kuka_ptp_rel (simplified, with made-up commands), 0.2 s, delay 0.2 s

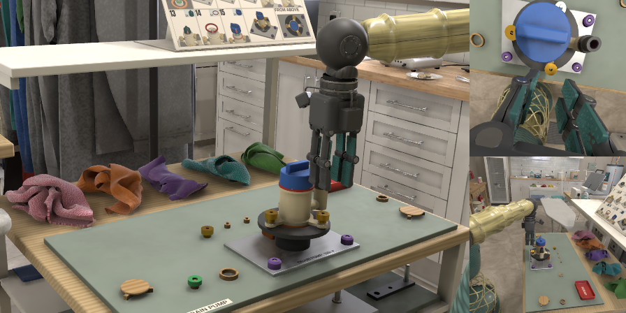R joints 156 51 47 123 -52 -84 73, 539 -234 177, 0 0 -100, -31 -95 0, 36. Torso joints 405. Camera -42 660 533, 64 -71 -30, -73 -68 3

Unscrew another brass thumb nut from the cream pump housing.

PTP_REL {A1 -0.24, A2 -0.76, A3 -2.21, A4 1.26, A5 -1.21, A6 2.85, A7 8.36}
GRIP(37.4)
